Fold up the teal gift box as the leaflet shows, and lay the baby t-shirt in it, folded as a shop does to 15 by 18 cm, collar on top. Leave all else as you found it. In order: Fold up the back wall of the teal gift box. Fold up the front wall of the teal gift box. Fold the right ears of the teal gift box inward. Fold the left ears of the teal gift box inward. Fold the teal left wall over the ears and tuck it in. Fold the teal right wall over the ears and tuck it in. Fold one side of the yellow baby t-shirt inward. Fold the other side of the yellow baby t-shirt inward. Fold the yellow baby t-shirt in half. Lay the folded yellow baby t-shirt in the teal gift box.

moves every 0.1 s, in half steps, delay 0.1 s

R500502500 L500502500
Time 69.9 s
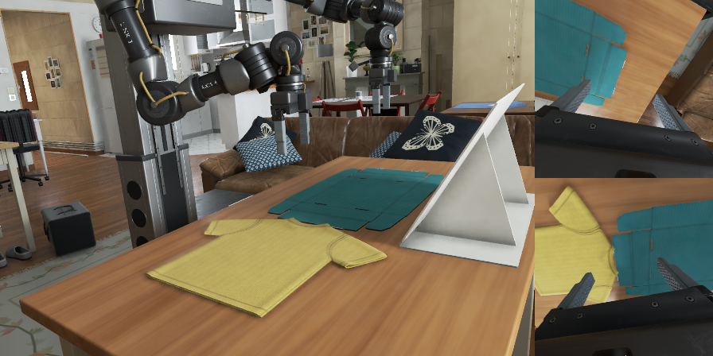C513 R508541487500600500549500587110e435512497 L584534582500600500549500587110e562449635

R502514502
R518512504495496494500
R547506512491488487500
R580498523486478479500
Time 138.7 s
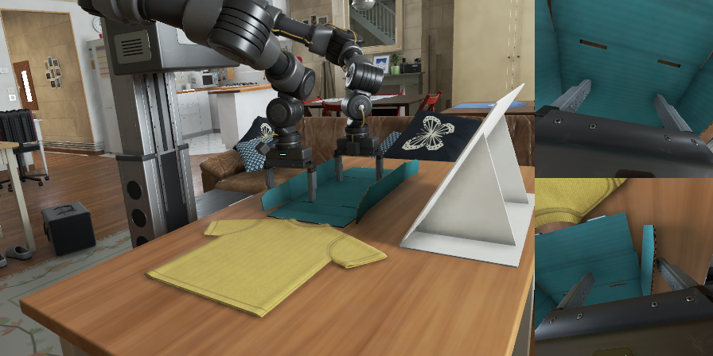C513 R505577505500600500418500557110e486481455 L556582544500600500582500443110e559487597

hold
hold
L500526500
hold
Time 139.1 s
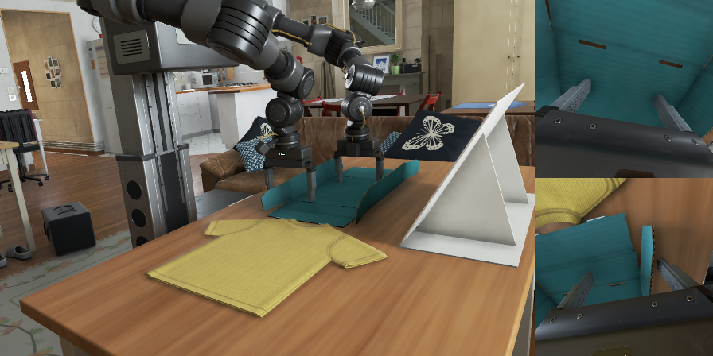C513 R505577505500600500418500557110e486481455 L556583543500600500582500443110e558487597

hold
L503526506
L507526513
L512526519
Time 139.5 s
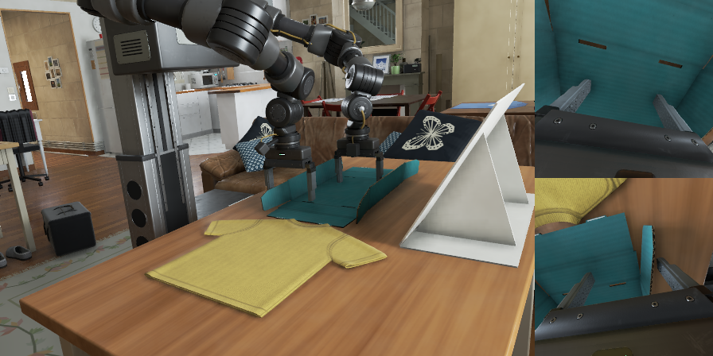C513 R505577504500600500418500557110e485481455 L557583544500600500582500443110e558487598

L514526523
L514526523
L514526523
L514526523
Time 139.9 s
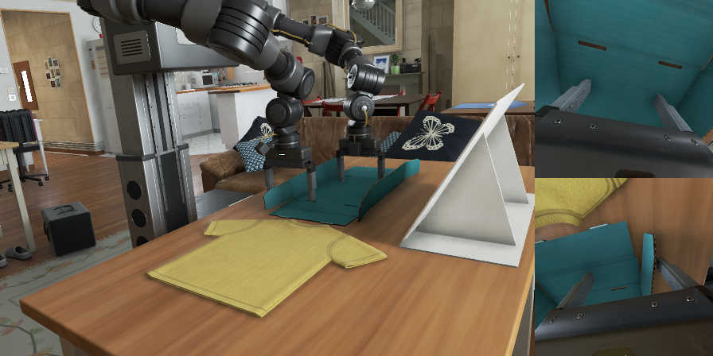C513 R505577504500600500418500557110e485481455 L559583547500600500582500443110e559487600

L512526521
hold
L505528508
hold
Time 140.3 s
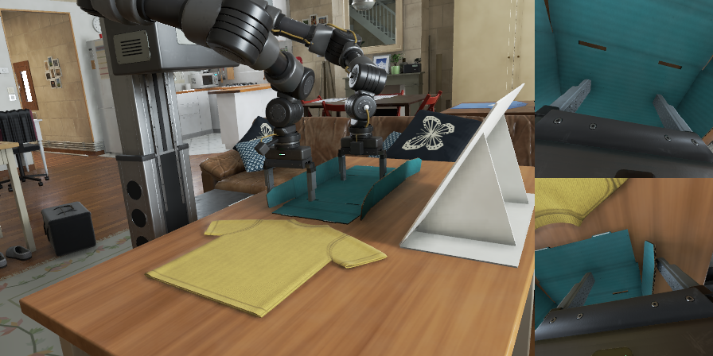C513 R505577504500600500418500557110e486481455 L560583548500600500582500443110e559486602

hold
R516520482
R531524467
R544522460500502500500
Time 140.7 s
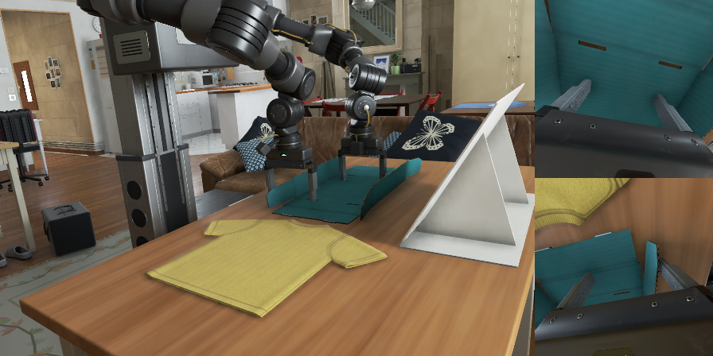C513 R507578501500600500418500557110e485481454 L560583548500600500582500443110e559486602

R549518467
R556514475
R560514480e516486517
R566514492e523486530
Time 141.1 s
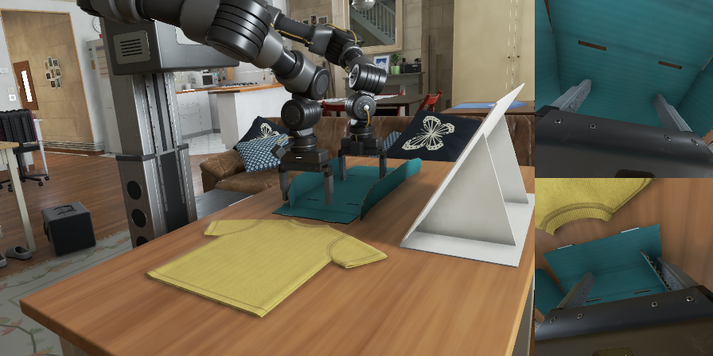C513 R517578496500600500418500557110e486479454 L560583548500600500582500443110e559486602

R569516504
R570516522
R567514534
R556514543
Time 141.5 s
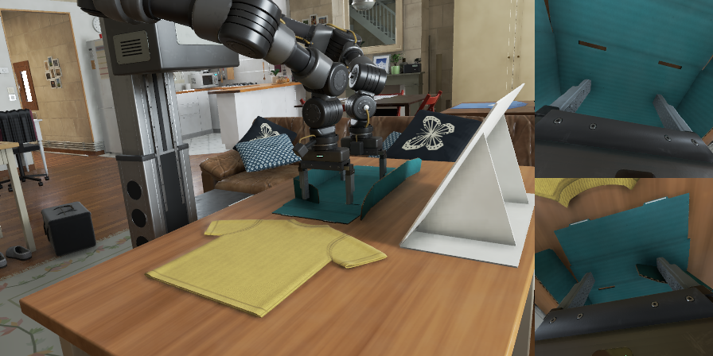C513 R530579499500600500418500557110e492478465 L560583548500600500582500443110e559486602

R545516548
R533516551
R523516552
R515516551
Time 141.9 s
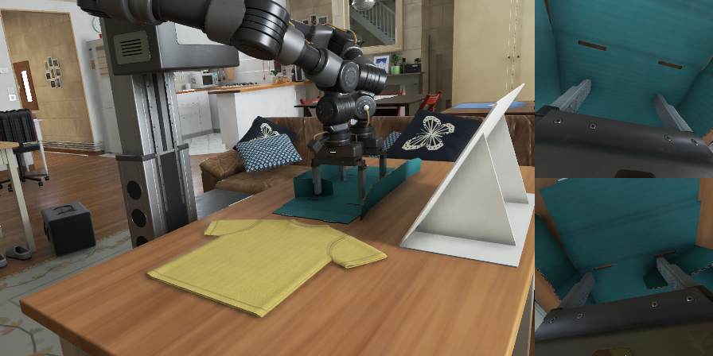C513 R537579508500600500418500557110e496479477 L560583548500600500582500443110e559486602

R506516548
R504516538
R498516518
R478516476
